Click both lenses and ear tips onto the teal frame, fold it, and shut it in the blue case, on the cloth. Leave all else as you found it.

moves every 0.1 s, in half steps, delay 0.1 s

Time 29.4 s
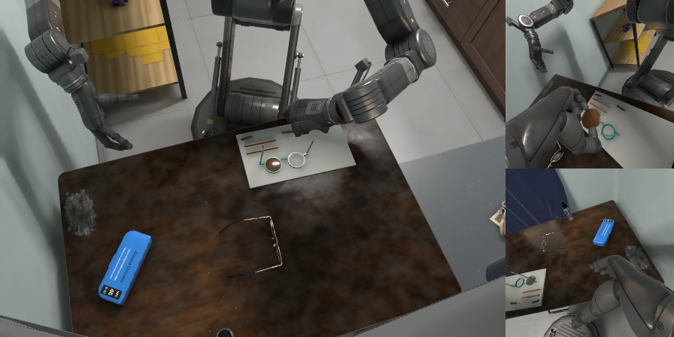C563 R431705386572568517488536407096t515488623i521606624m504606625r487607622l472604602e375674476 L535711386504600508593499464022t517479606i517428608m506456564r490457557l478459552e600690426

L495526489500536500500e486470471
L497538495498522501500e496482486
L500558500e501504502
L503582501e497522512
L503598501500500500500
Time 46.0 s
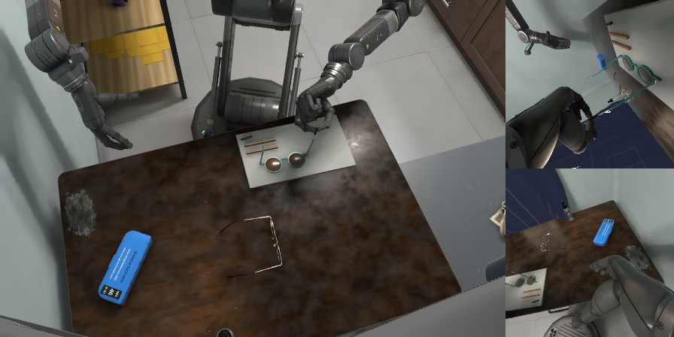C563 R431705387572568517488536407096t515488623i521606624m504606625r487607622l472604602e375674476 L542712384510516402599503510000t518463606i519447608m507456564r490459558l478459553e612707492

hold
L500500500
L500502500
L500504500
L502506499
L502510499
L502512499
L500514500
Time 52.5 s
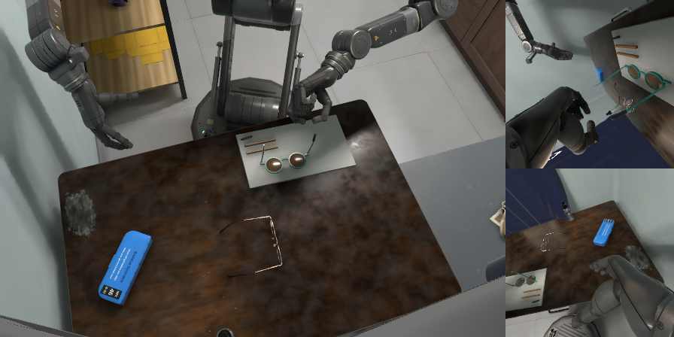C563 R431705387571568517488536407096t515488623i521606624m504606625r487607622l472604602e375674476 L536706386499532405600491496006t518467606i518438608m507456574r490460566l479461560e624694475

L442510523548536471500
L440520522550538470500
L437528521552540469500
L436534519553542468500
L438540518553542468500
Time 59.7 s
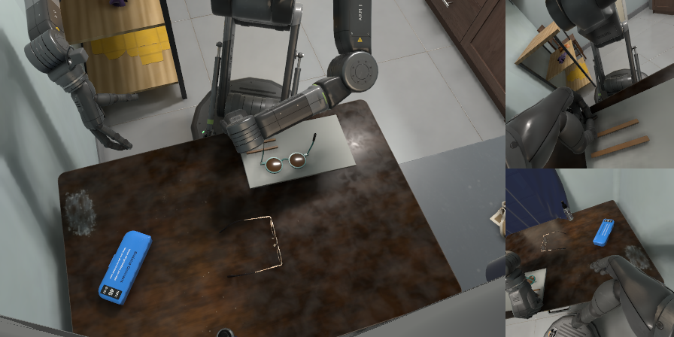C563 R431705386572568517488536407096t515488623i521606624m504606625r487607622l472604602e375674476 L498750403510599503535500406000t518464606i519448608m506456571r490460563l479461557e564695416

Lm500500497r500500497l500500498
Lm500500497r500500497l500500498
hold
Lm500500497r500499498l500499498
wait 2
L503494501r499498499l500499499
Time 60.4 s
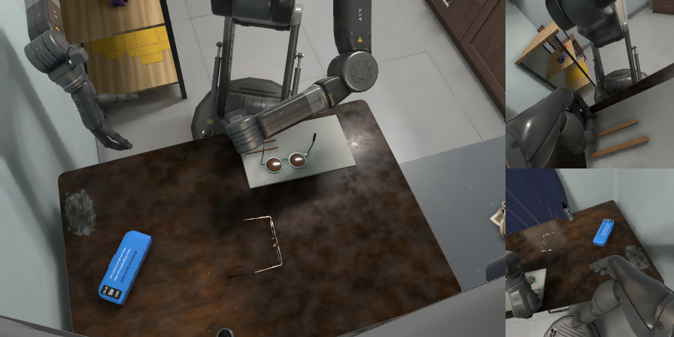C563 R431705387572568517488536407096t515488623i521606624m504606625r487607622l472604602e375674476 L499750403510599503535500406000t518464606i519448608m506456565r490459558l479460553e564695416

L503488501498498501500
L503476501
L503464501495496504500
L507448497484490514500
L511436490470482525500
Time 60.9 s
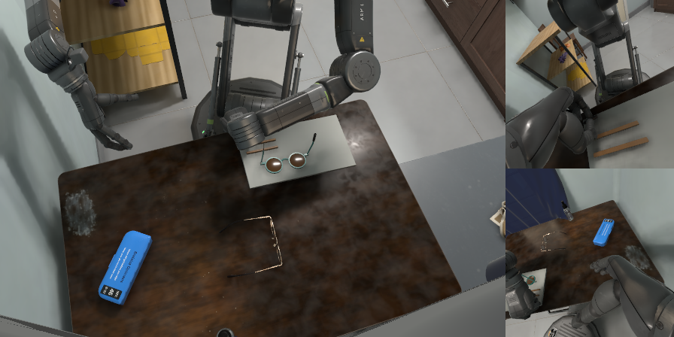C563 R431705386572568517488536407096t515488623i521606624m504606625r487607622l472604602e375674476 L499746403509600502536499407000t517464606i519448608m506456565r490458557l478459552e566694415

L517432485458476533500
L518434483455474537500
L519438480454472539500
L518444478454472539500
L519448475454472539500
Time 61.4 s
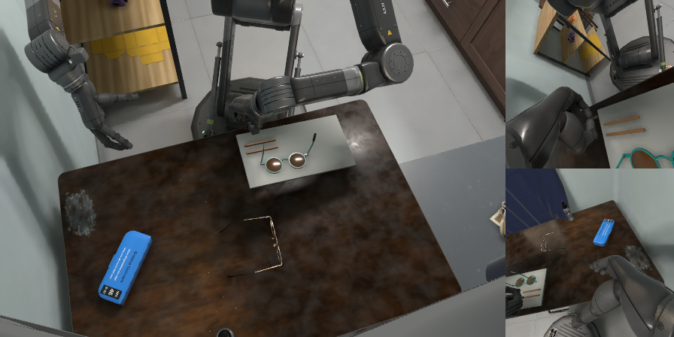C563 R431705387572568517488536407096t515488623i521606624m504606625r487607622l472604602e375674476 L501731398486595471555483418000t517464606i519448608m506456565r490458557l478459552e587693421

L518452476454474537500
L518454476452472538500
L517456474453472540500
L518458472454472539500
L517458470452474538500
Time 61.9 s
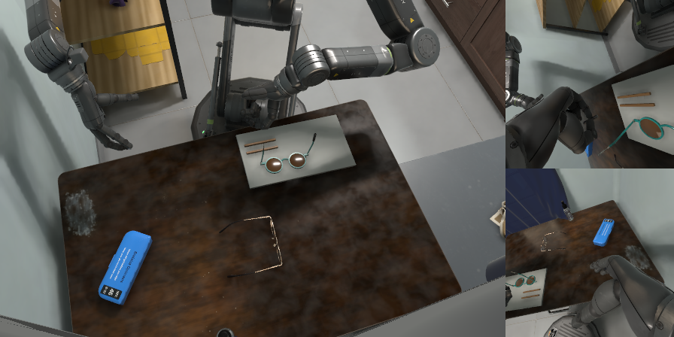C563 R431705387572568517488536407096t515488623i521606624m504606625r487607622l472604602e375674476 L504719391471568433579477442000t517464606i519448608m506456565r490458557l478459552e605694435

L517460470452472538500
L516464468452472538500
L513470467455474537500
L512478465458476533500
L512494470464478528500
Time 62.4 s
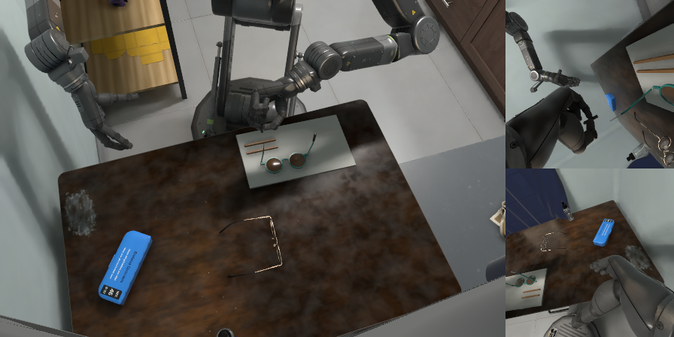C563 R431705387572568517488536407096t515488623i521606624m504606625r487607622l472604602e375674476 L508708382473528408594488469000t517464606i519448608m506456565r490458557l478459552e610703453

L509510478471482523500
L506526488481488516500
L502532495487492510500
L501522497
hold
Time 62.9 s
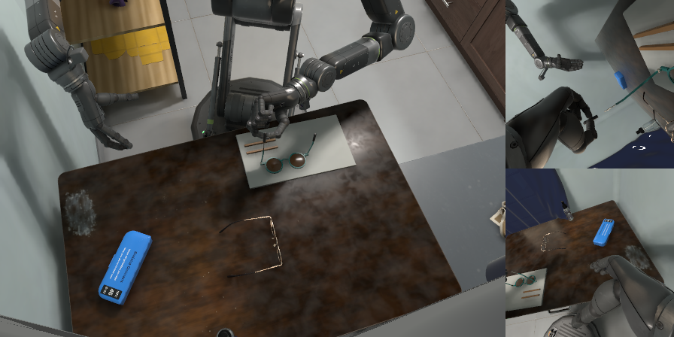C563 R431705387572568517488536407096t515488623i521606624m504606625r487607622l472604602e375674476 L510709377483504402598500483000t517464606i519448608m506456565r490458557l478459552e601714469

L502500499
hold
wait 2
L500498500508500498500
L499496498516500497500
L501494497520500495500
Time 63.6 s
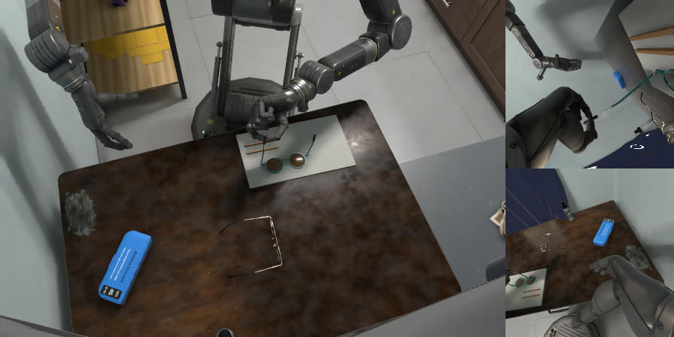C563 R431705387572568517488536407096t515488623i521606624m504606625r487607622l472604602e375674476 L510711377483506402599500483000t517464606i519448608m506456565r490458557l478459552e600715470

L501498497520500495500
L501502497514500498500
L502506499
L502508499
hold
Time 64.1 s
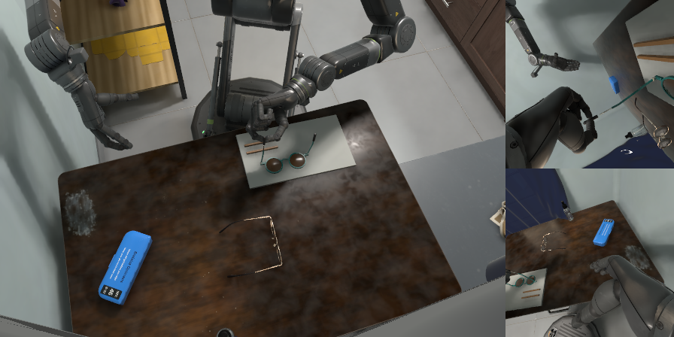C563 R431705387572568517488536407096t515488623i521606624m504606625r487607622l472604602e375674476 L510712376484517403599500483000t517464606i519448608m506456565r490458557l478459552e602713465

L500502500
hold
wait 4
L503500501
L503502501
L503504501
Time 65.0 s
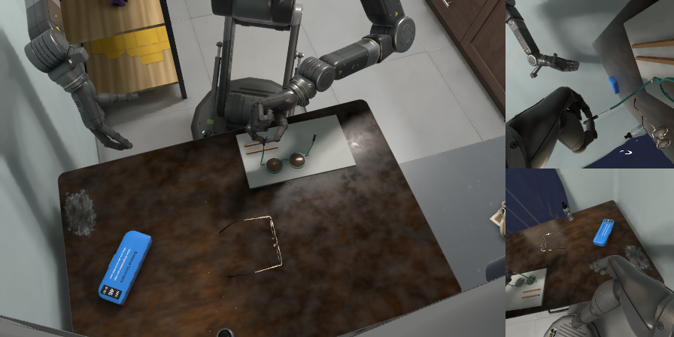C563 R431705387572568517488536407096t515488623i521606624m504606625r487607622l472604602e375674476 L509712376484517403599500483000t517464606i519448608m506456565r490458557l478459552e602713465

L501506502
L501510502
L500512500
L502512499
L502508499
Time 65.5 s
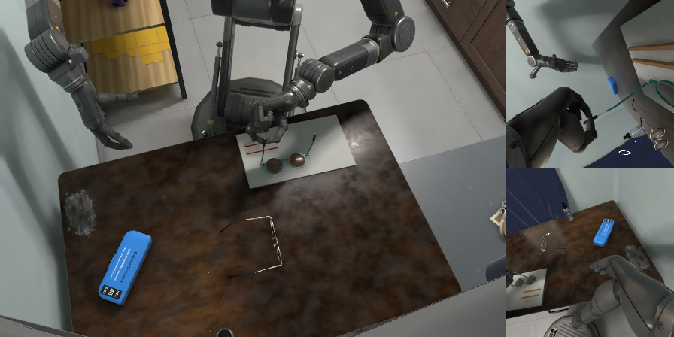C563 R431705387572568517488536407096t515488623i521606624m504606625r487607622l472604602e375674476 L510714377484517403599500483000t517464606i519448608m506456565r490458557l478459552e601713466

hold
hold
hold
Lt501492497i502508495r500500501l500500501
Lt502488494i503512492
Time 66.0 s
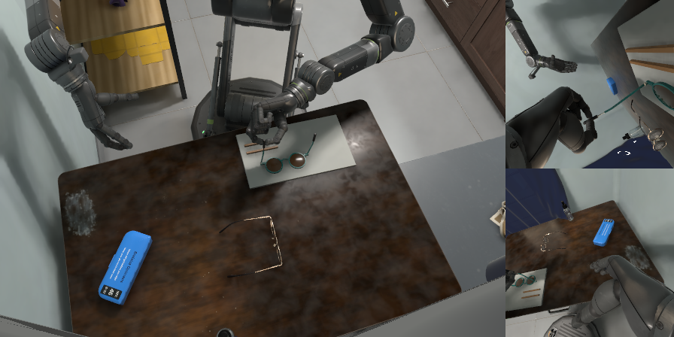C563 R431705387572568517488536407096t515488623i521606624m504606625r487607622l472604602e375674476 L510715376484517403599500483000t517464606i519448608m506456565r490458557l478459552e601714466

L500504500t501487493i502513491m500499499r500500499l500500499
L500508500i502514490m500499498
L501512502t502487493i503514490r500499498
L503514501
L502514499
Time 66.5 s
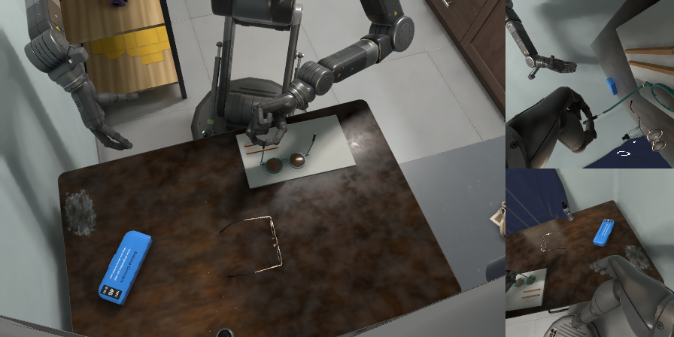C563 R431705387572568517488536407096t515488623i521606624m504606625r487607622l472604602e375674476 L509717376484517403599500483000t517464607i519448609m506455563r490458556l478459551e601714467

L502514499
L500516500
L503518501
L502518499
hold
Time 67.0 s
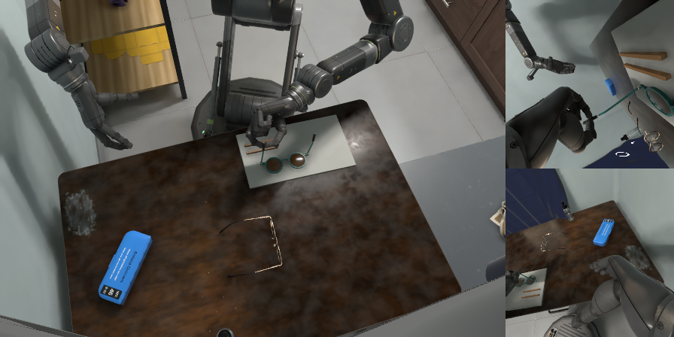C563 R431705387572568517488536407096t515488623i521606624m504606625r487607622l472604602e375674476 L509719376484517403599500483000t516463607i519448609m506455563r490457556l478459551e601714467

hold
hold
L502500499500500500500
hold
hold
hold
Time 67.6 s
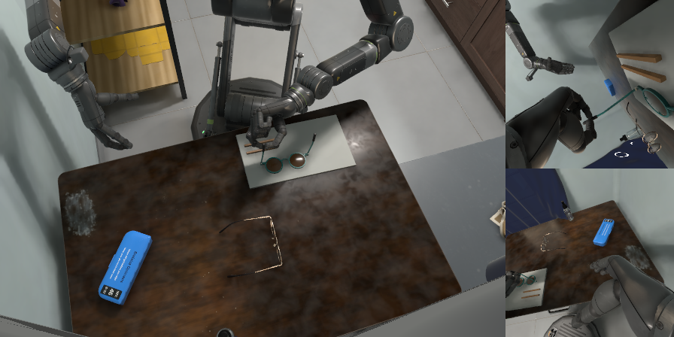C563 R431705387572568517488536407096t515488623i521606624m504606625r487607622l472604602e375674476 L509720376484517403599500483000t516463607i519448609m506455563r490457556l478459551e601714467

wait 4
Lt503488494i503512491l500499500
Lt501495498i501505497
Lt500501500i500499500l500501500
Ll500501500
Lt500502500i500498500
Lt500503500i500497500
L500496500t500505500i499492500m500500502r500501502l501500501
Lt501505500i499492499m500501506r500500504l502502503
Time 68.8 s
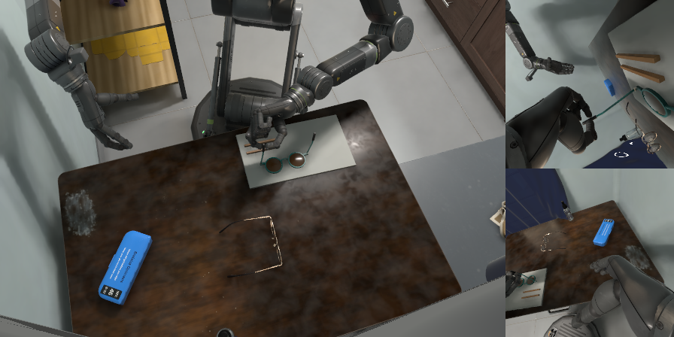C563 R431705387572568517488536407096t515488623i521606624m504606625r487607622l472604602e375674476 L510721376484517403599500483001t516466607i519445609m506455563r490457556l477459551e601714467

Lt501501500m500500506r500501504l501501505
Li500498500m500500506r500503504l500501503
Lm500501505r500502504l500500502
L503486501r500501505l500500502
L503472501502500499500m500500503l501500502
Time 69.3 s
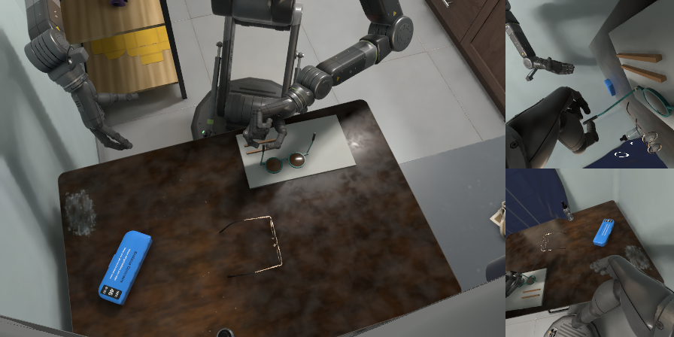C563 R431705387572568517488536407096t515488623i521606624m504606625r487607622l472604602e375674476 L509720376484517403599500483006t517468606i518438608m506456572r490460563l478461556e601714467

L503464501506504495500
L500468500511512490500m500500501r500500501l501500502
L499472498520522482500
L496476497527530474500
L496478495536536468500l500500501e549374366
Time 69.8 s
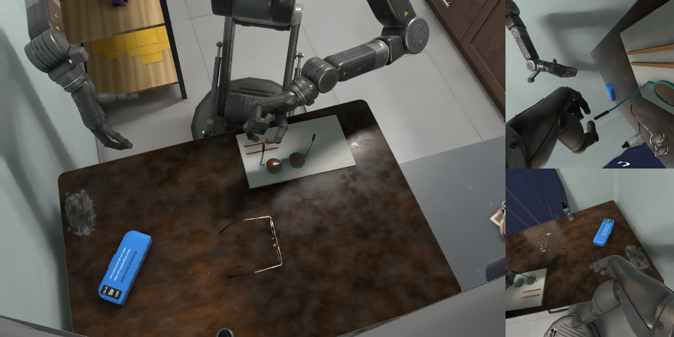C563 R431705387572568517488536407096t515488623i521606624m504606625r487607622l472604602e375674476 L509713377477527407596493474006t517468606i518438608m506457574r490460566l479461559e607707458

L495482494539540466500e525378375
L493488494540542463500e498400393
L491496495540544463500e472430407
L489502496542544462500
L488506497545544463500
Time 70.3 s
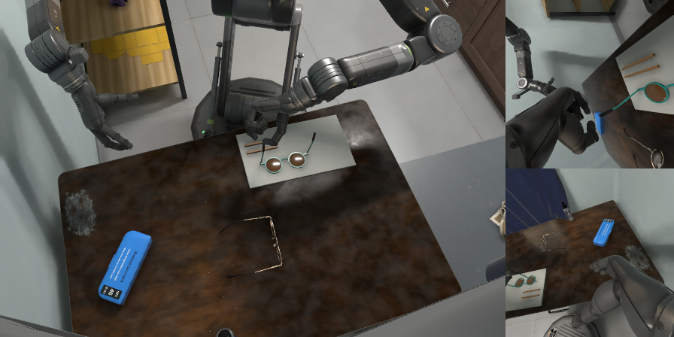C563 R431705387572568517488536407096t515488623i521606624m504606625r487607622l472604602e375674476 L507713376463562431578480441006t517468606i518438608m506457574r490460566l479461560e611683430

L489510496543544464500
L488512494542544462500
L490516494540544463500
L491518495538540464500
L494520496534536469500
